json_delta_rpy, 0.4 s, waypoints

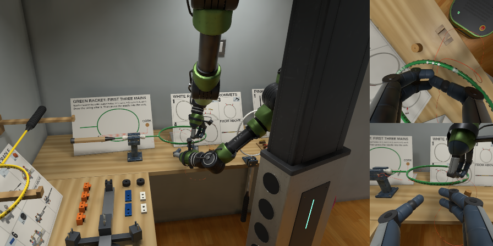R 417 99 910, 92 -30 -24, -28 -95 10, 29, tips 0 -24 145, 12 22 146, -12 22 146. L 509 -36 897, 9 -22 -97, -45 86 -24, 0, tips 0 5 129, 12 -4 131, -12 -4 131. Base. Camera -555 660 1561, 79 -45 -42, -49 -87 3

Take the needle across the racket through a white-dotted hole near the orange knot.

{"right": {"position": {"x": 0.1, "y": 0.1, "z": 0.0}, "thumb": {"thumb_x": 0.0, "thumb_y": -0.1, "thumb_z": 0.2}, "index": {"index_x": 0.0, "index_y": -0.3, "index_z": 0.4}, "middle": {"middle_x": 0.0, "middle_y": -0.3, "middle_z": 0.4}}, "left": {"position": {"x": 1.7, "y": 0.4, "z": 0.2}, "thumb": {"thumb_x": 0.0, "thumb_y": -2.7, "thumb_z": -1.2}, "index": {"index_x": 0.0, "index_y": 3.0, "index_z": -2.0}, "middle": {"middle_x": 0.0, "middle_y": 2.9, "middle_z": -1.4}}, "base": {"forward": -0.1, "left": 0.0, "turn_left": 0.0}}
